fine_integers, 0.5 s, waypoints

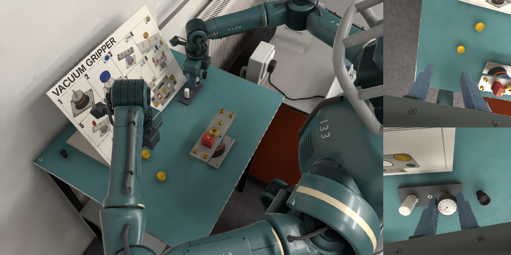R 568 -145 39, 0 0 -100, 26 -97 0, 28. L 434 251 221, 0 0 -100, 9 -100 0, 44. Base. Camera 121 498 892, 33 -46 -82, -81 -59 1
56767,-14492,3933,31133,4130,-51,2842,43424,25108,22055,31384,1401,-22,4376,0,0,0

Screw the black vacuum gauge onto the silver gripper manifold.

56764,-14493,4359,31135,4104,-51,2385,43413,25079,22037,31383,1402,-22,4376,-4,-3,0
